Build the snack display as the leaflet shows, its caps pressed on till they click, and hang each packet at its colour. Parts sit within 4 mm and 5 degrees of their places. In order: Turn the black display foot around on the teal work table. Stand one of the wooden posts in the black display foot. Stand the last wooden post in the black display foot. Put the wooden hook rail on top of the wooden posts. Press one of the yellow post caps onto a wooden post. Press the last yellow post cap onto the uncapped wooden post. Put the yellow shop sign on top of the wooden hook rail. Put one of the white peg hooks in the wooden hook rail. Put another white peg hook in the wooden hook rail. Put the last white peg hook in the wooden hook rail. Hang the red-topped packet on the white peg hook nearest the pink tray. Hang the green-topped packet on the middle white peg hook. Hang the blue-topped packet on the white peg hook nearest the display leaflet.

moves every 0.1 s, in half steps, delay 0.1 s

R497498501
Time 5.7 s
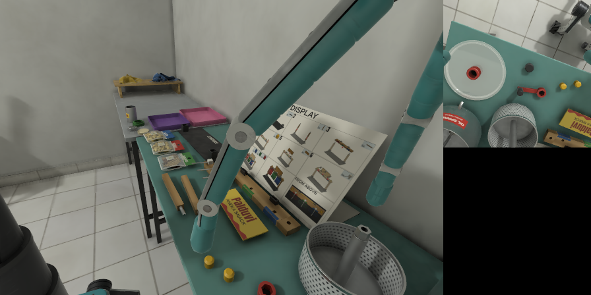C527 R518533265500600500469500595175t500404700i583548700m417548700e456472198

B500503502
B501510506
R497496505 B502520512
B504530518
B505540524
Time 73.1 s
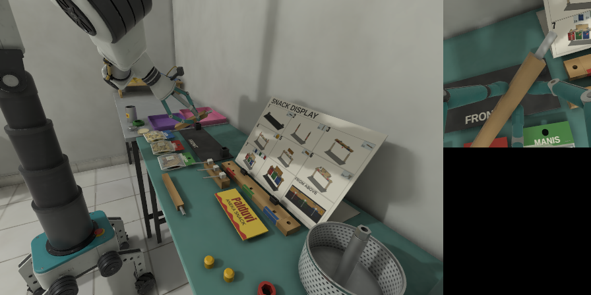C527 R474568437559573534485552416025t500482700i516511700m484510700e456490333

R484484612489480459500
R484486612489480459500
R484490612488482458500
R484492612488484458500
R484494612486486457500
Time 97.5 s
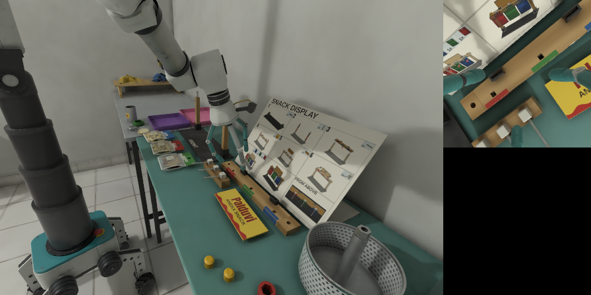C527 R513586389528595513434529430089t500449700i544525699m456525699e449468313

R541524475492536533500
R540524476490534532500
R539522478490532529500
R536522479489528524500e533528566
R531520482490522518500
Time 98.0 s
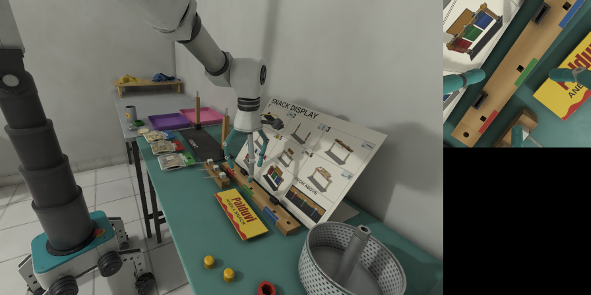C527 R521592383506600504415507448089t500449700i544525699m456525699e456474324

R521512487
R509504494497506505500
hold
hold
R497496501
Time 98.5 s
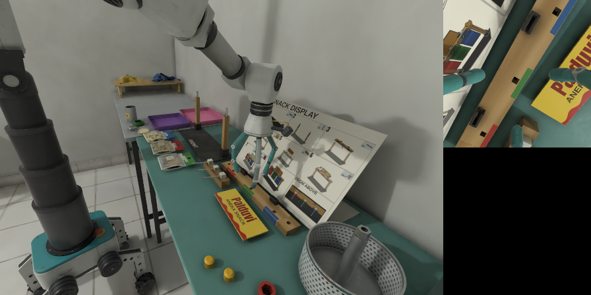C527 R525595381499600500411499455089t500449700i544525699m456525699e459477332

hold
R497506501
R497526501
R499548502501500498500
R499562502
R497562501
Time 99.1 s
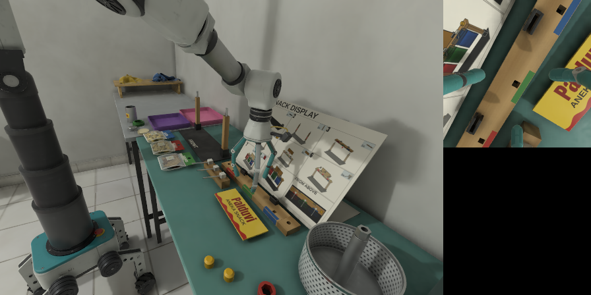C527 R525600381500600500411500455089t500449700i544525699m456525699e460479334

R496552499
R497534501
hold
hold
hold
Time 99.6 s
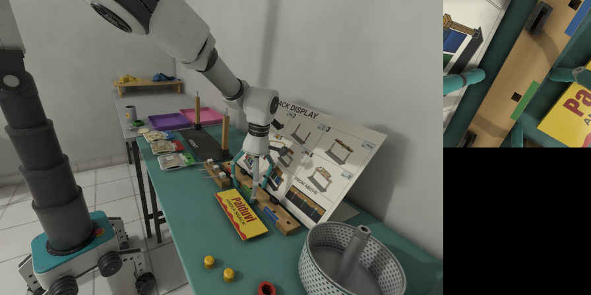C527 R525609381500600500411500455089t500449700i544525699m456525699e460485338

hold
Rt500516500i489494500m511494500
hold
hold
hold
Rt500505499i497497500m503497500
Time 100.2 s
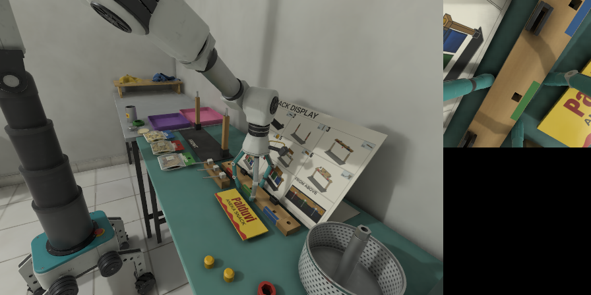C527 R525609381500600500411500455066t500462700i534520699m466521700e460485338

Rt500507499i496496500m504495500
Rt500509498i495495500m505494500
Rt500511498i495494500m505493500
Rt500512498i495494500m504493499
Rt500513498i496493499m503492498
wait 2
R496474499
R493448500
R482414502
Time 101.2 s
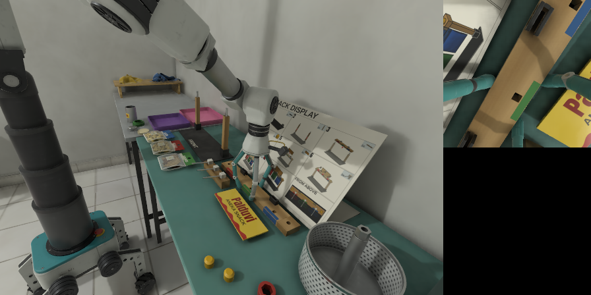C527 R525609381500600500411500455062t500463700i532519700m468519699e460485338

R465390505
R447378507
R433374510
R424376512
R421378514
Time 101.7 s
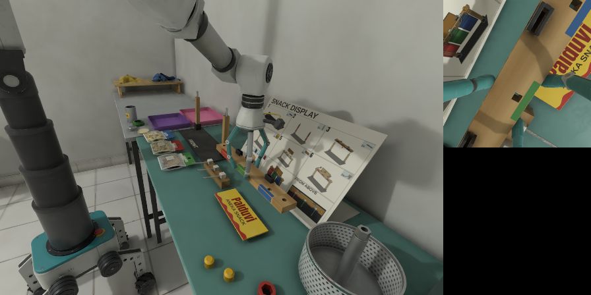C527 R518587382501600500411501455062t500463700i531520700m468519699e456473325

R419380516
R417382519
R417386533
R418394550499502502500
R422410575
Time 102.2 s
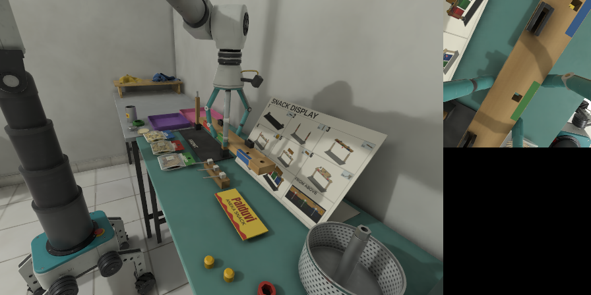C527 R501562386501600500411501455061t500464700i531520700m468519699e450463313

R429426597
R440444614e541514554
R448458624e551520575
R455472631e555524590
R461482636e554532602
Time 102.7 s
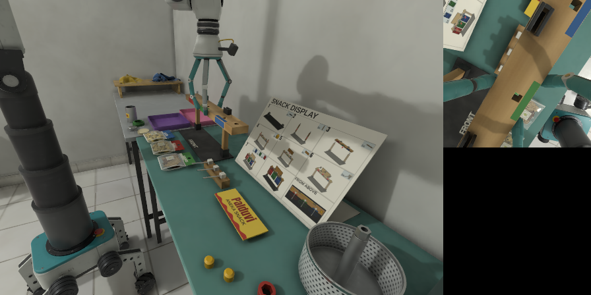C527 R487547407501600500410501456061t500463700i531520700m468519699e455464321

R466490639e551528610
R471496640e546530618
R474502639e539528621
R478506640
R481510639
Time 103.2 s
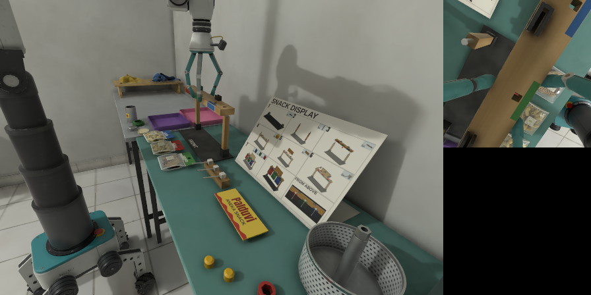C527 R480546436500600500410500456061t500463700i531520700m468519699e466470346

R482512637
R484514624
R486514609501502498500
R491510585
R492506565
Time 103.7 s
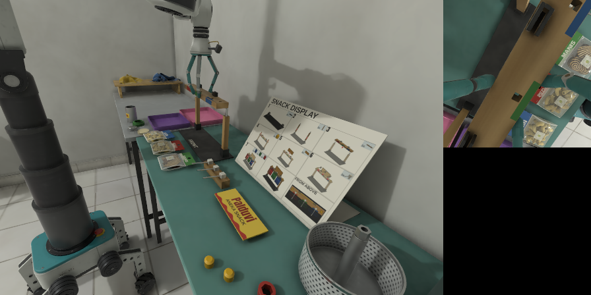C527 R477550465500600499410499456061t500463700i531520700m468519699e470476373

R494502537
hold
hold
hold
R497496501
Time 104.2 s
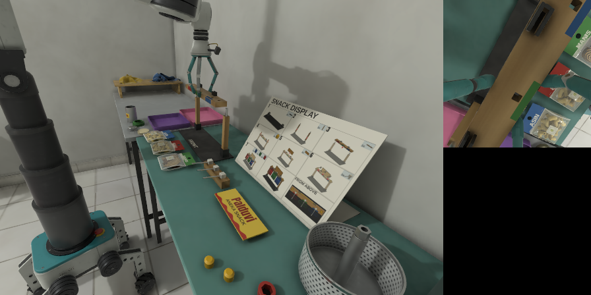C527 R477551473500600500410500457061t500463700i531520700m468519699e469477382

R501496503
R505498503
R508498506
R510498507
R510498507
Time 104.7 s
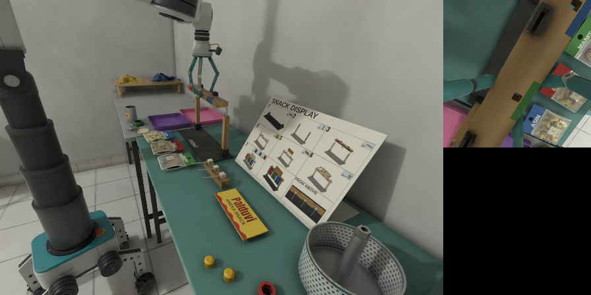C527 R478551473500600500410500457061t500463700i531520700m468519699e469478382

R510498507
R508498506
R510498507
R508498506499498497500
R510498507
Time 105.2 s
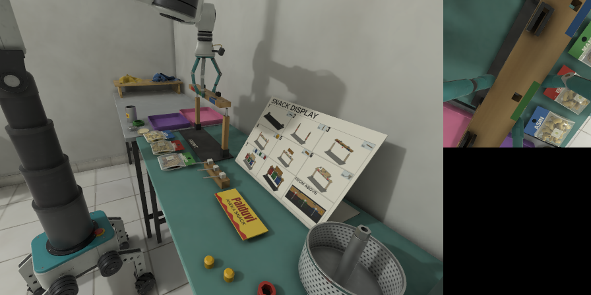C527 R481552475500600500410500456061t500463700i531520700m468519699e469478384

R508498506
R508500506
R508502506
R507506504
R502508501
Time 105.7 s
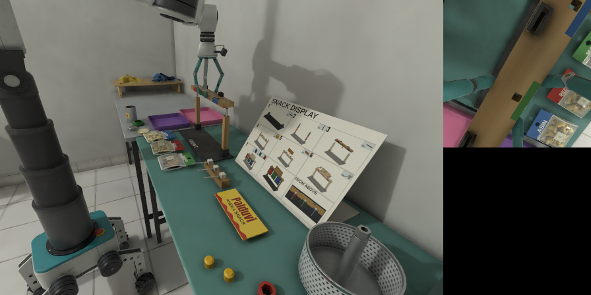C527 R483552476501600499410501456061t500463700i531520700m468519699e469478385

R497510501
R497510501
R497510501
R497510501
R496510499
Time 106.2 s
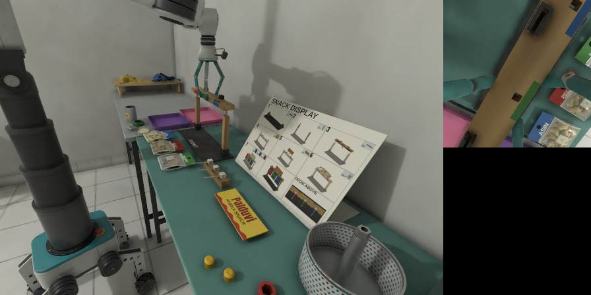C527 R484555477501600500410501456061t500463700i531520700m468519699e468479386

R496510499
R496510499
R497512501
R498512499
R498510499
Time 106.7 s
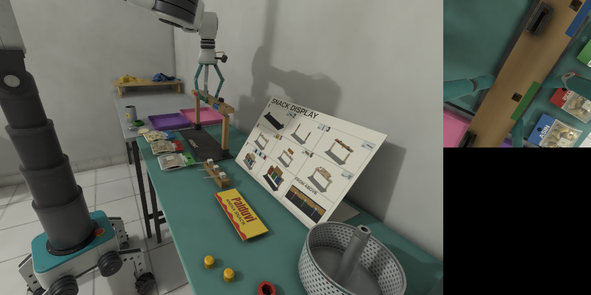C527 R484559477501600499410501456061t500463700i531520700m468519699e468480386

R497510501
R497510501
R496510499500500500500e500498500
R496508499
hold
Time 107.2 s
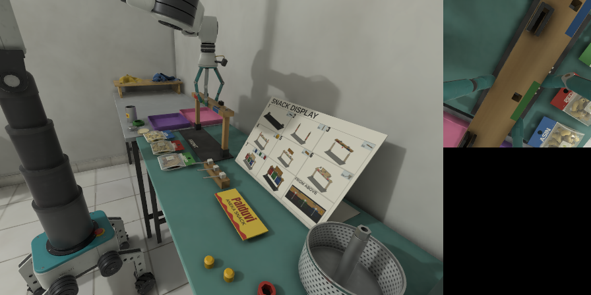C527 R484561476501600499410501456061t500463700i531520700m468519699e468482386

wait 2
Rt500501500i501500500m499500500
R497494501t500501500i501500500m499500500
R497476501t500499500i501500500m499500500
R497456498t500499500i501500500m499500500
R496434488t500498500i502501500m498500500
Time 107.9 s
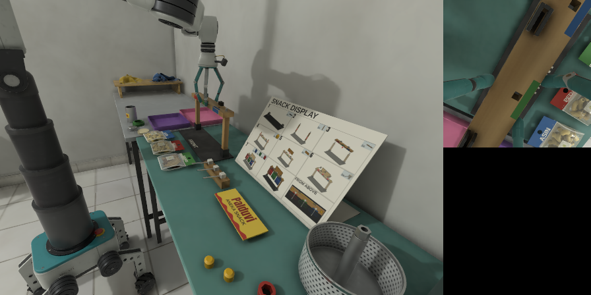C527 R484560477501600500410501456064t500462700i532521700m467521699e468481386

R493426471t500498500i503501500m497501500
R490434443t500492500i508503500m493504500
R489452416t500490500i509504500m492504500
R485478391
R484496378
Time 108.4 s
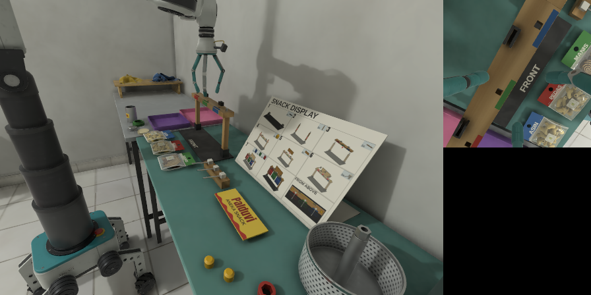C527 R483548466502600500410501456082t500452700i540524700m460524699e470475377

R484512371i501500500
R484520371
R484530371
R485534372
R487538373499500502500
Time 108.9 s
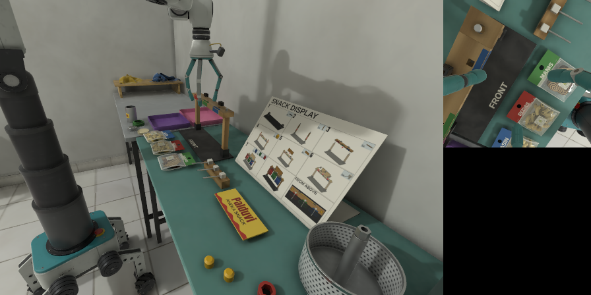C527 R480551441501600500410501456085t500451700i542525700m458524699e467474350

R490538372
R491540373
R496540374
R499540374
R503540374
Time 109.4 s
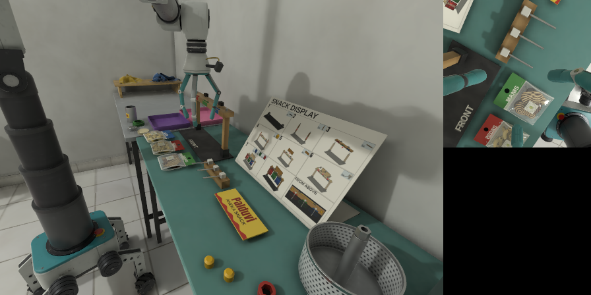C527 R479560413501600500410501456085t500451700i542525700m458524699e458470326

R506540374
R508542375
R510542374
R513542374
R515542375
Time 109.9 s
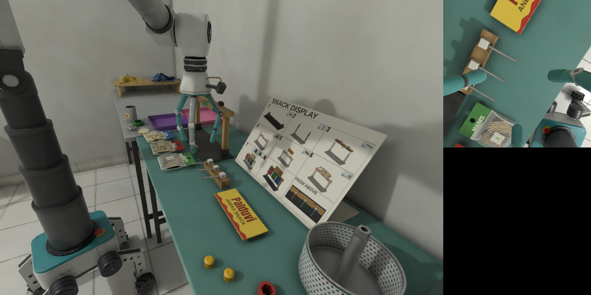C527 R481571383500600500410500456085t500451700i542525700m458524699e446461309

R516542376
R516542376500502500500e463472465
R519542375e467476473
R521542376e471482475
R521542376500500500500
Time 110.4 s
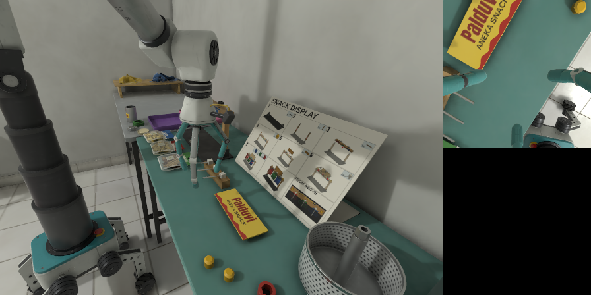C527 R485580356500600500410500457085t500451700i542525700m458524699e437453300

R524542376
R522542378
R524540383
R523536395
R518530413
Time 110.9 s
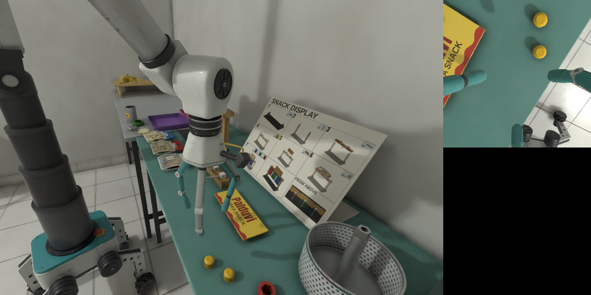C527 R491590330500600500410500456085t500451700i542525700m458524699e434451298

R514522432
R508512460
hold
R498500496
hold
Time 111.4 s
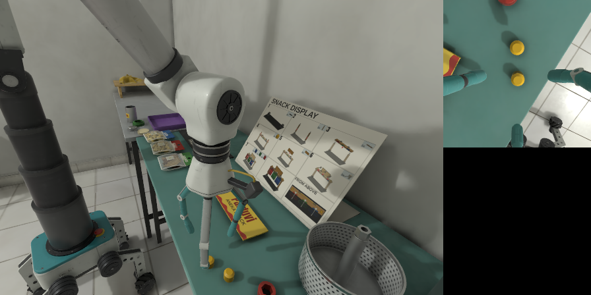C527 R494594319500600500410500456085t500451700i542525700m458524699e435452299

hold
R497506501t500506500i495497500m505497501
R497514501t500511500i491494500m510494501
R497520501t500512500i490494500m510494500
R497522501t500512500i489494500m511494500
R497522501t500512500i489494500m511494500
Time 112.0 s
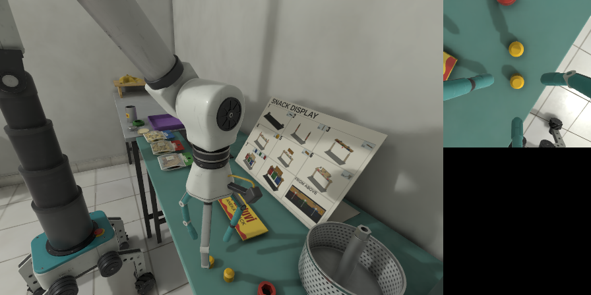C527 R494597318500600500410500456063t500462700i533519700m468519700e436453299

R497522501t500504499i495497499m505497499
R497524501t500515496i482489495m518489495
R496528502t500503500i497498500m502498500
R496530502t500510498i488493497m512493497
R497530501t500496502i506504502m493504502
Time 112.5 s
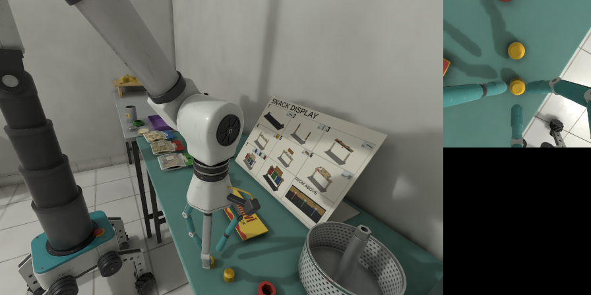C527 R494602319500600500410500456027t500478697i516510697m484509697e438456302

R497530501t500497501
R497526501i507504502
R497516501
hold
hold
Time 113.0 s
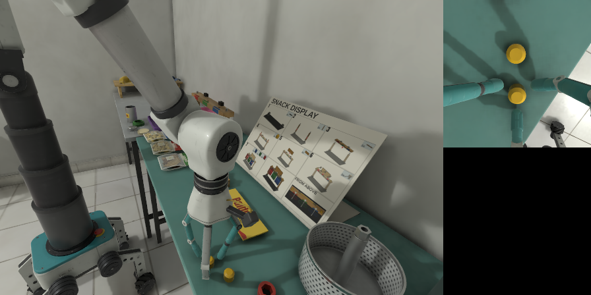C527 R494609318500600500410500456039t500474699i522513699m477513699e441460304

R496498502
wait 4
R496496502
hold
hold
Rt500502500i498499500m502499500
Rt500505500i496498500m503498500
hold
Rt500505500i496498500m503498500
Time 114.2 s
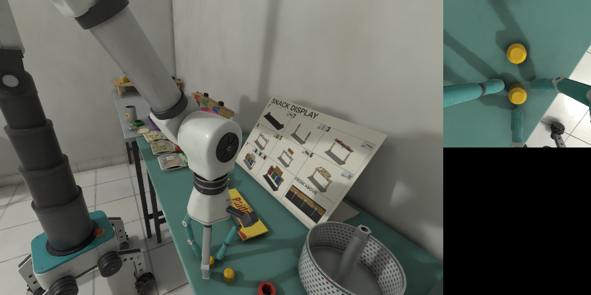C527 R494609319500600500410500456035t500476699i520512699m479512699e441460304

Rt500505500i496498500m503498500
Ri496498500m503498500
Rt500505500i496498500m503498500
Rt500505500i497498500m503499500
Ri497497500m503499500
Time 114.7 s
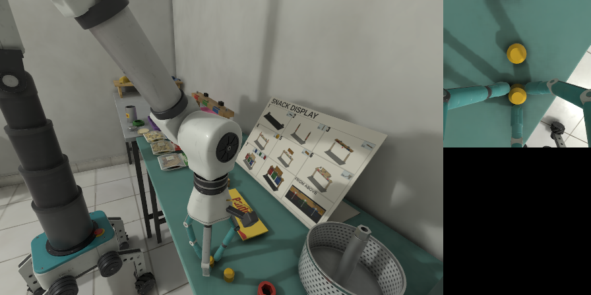C527 R494609319500600500410500456022t500484699i514509699m483509699e441460304

Rt500499500i501500500m503498500
Rt500504499i496497499m504497499
Rt500511496i486492495m512493496
Rt500518493i478488491m519489492
Rt500513495i483490493m516491494
